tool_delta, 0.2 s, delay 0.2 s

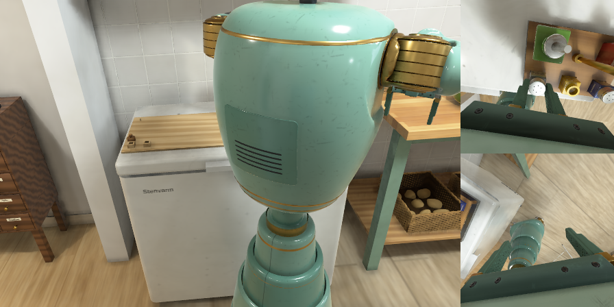R 518 474 952, 0 100 0, 81 0 -58, 110. L 234 589 1179, 0 100 -1, 100 0 0, 31. Base. Camera 673, -2 52 85, 100 4 0

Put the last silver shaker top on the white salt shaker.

R500500500 L499499500500500582469 B500500500
